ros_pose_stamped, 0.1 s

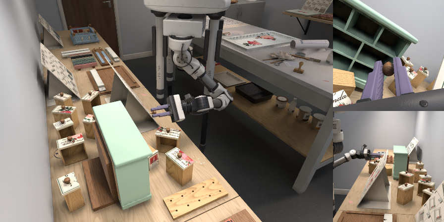R 647 -33 186, 57 -82 3, -60 -39 70, 16. Base. Camera 1406 208 718, -81 -20 -55, -24 97 0
pose: {position: {x: 0.6465, y: -0.0328, z: 0.1859}, orientation: {x: 0.693, y: -0.065, z: 0.462, w: 0.550}}
gripper: {position: 0.0165}
base: {forward: 0.0000, left: 0.0000, turn_left: 0.000}

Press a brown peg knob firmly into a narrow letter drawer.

pose: {position: {x: 0.6529, y: -0.0239, z: 0.1935}, orientation: {x: 0.738, y: -0.059, z: 0.433, w: 0.514}}
gripper: {position: 0.0000}
